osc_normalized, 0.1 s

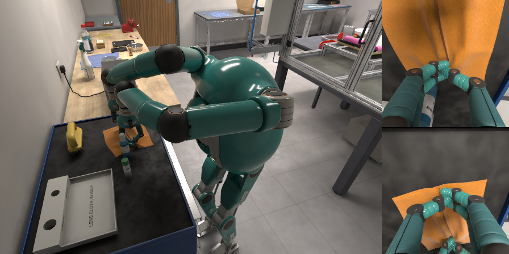R 385 -264 14, -6 1 -100, -98 20 6, 0, tips 0 4 138, 12 -1 141, -12 1 142. L 403 -121 15, 6 -1 -100, -98 20 -6, 0, tips 0 0 141, 12 -1 143, -12 -1 143. Base. Camera 564 608 619, -42 -69 -60, -85 52 -1

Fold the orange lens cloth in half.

[0.000, 0.000, 0.000, 0.000, 0.000, 0.000, 1.00, 0.000, 0.000, 0.000, 0.000, 0.000, 0.000, 0.000, 0.000, 0.000, 0.000, 0.000, 0.000, 0.000, 0.000, 0.000, 1.00, 0.000, -0.006, -0.001, 0.000, 0.000, 0.000, 0.000, 0.000, 0.000, 0.000, 0.000, 0.000]
